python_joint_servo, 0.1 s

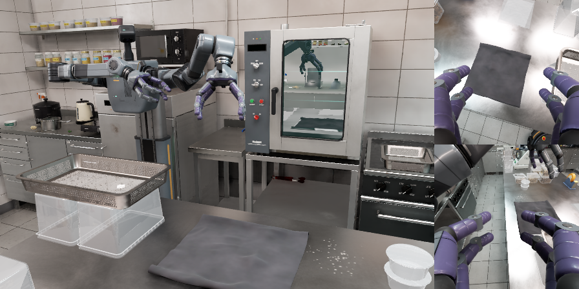R joints 99 -3 -88 93 83 -30 108, 469 485 502, 3 88 -47, 100 -4 0, 52, tips 22 -36 175, 22 35 175, -22 35 175, -22 -35 175. L joints 89 55 -33 30 49 -84 69, 690 863 477, 53 14 -84, 25 -97 0, 130, tips 22 75 176, 22 -75 176, -22 -75 176, -22 75 176. Torso joints 827. Camera 1787 1348 705, -88 -40 -27, -41 91 -3
right.servo_j([1.731, -0.060, -1.534, 1.625, 1.452, -0.525, 1.887])
right.gripper.move(0.052)
right.move_thumb(0.022, -0.036, 0.175)
right.move_index(0.022, 0.035, 0.175)
right.move_middle(-0.022, 0.035, 0.175)
right.move_ring(-0.022, -0.035, 0.175)
left.servo_j([1.562, 0.961, -0.568, 0.518, 0.860, -1.458, 1.204])
left.gripper.move(0.130)
left.move_thumb(0.022, 0.075, 0.176)
left.move_index(0.022, -0.075, 0.176)
left.move_middle(-0.022, -0.075, 0.176)
left.move_ring(-0.022, 0.075, 0.176)
torso.move(0.827)

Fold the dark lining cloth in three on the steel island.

right.servo_j([1.731, -0.060, -1.534, 1.626, 1.451, -0.525, 1.887])
right.gripper.move(0.058)
right.move_thumb(0.022, -0.039, 0.176)
right.move_index(0.022, 0.039, 0.176)
right.move_middle(-0.022, 0.039, 0.176)
right.move_ring(-0.022, -0.039, 0.176)
left.servo_j([1.562, 0.962, -0.569, 0.519, 0.859, -1.456, 1.204])
left.gripper.move(0.131)
left.move_thumb(0.022, 0.074, 0.175)
